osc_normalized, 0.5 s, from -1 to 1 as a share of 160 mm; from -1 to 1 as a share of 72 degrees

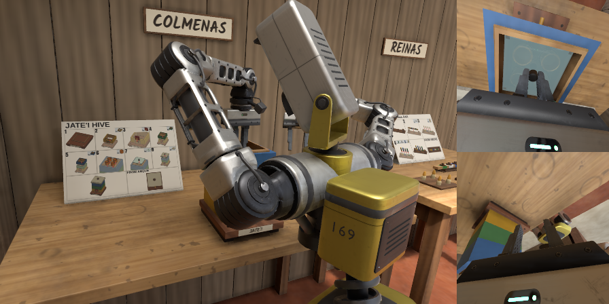R 324 -267 1057, -27 26 -93, -71 -70 1, 43. L 355 -21 1079, 0 -1 -100, 25 97 -1, 17. Base. Camera -301 548 1292, 75 -61 -25, -62 -79 4

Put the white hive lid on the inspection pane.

[0.035, -0.027, -0.019, -0.011, -0.009, 0.000, 0.21, 0.000, 0.000, 0.050, 0.000, 0.000, 0.000, 0.39, 0.000, 0.000, 0.000]
